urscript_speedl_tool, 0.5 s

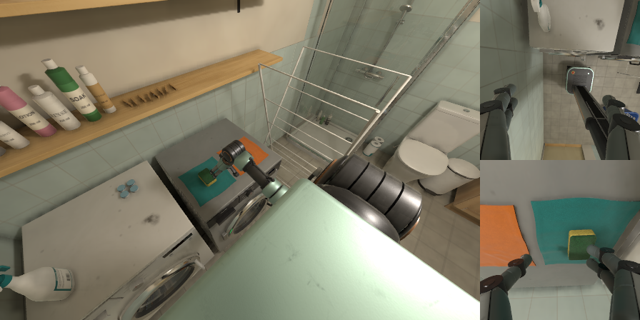R -94 669 485, -30 90 30, -72 -1 -70, 84, tips 0 -52 146, 12 49 146, -12 49 146. L -417 277 -105, 0 100 0, 74 0 68, 126, tips 0 75 145, 12 -74 147, -12 -74 147. Camera 783, 0 78 63, 100 0 0

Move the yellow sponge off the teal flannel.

speedl(in_tool([-0.115, 0.092, 0.036, 0.04, 0.12, 0.02]), a=5) # right
rq_move(94) # right
set_thumb([0.000, 0.001, -0.002]) # right
set_index([0.000, 0.010, 0.000]) # right
set_middle([0.000, 0.010, 0.000]) # right
speedl(in_tool([0.000, -0.001, 0.000, 0.00, 0.00, 0.00]), a=5) # left
rq_move(0) # left
set_thumb([0.000, 0.000, 0.000]) # left
set_index([0.000, 0.000, 0.000]) # left
set_middle([0.000, 0.000, 0.000]) # left
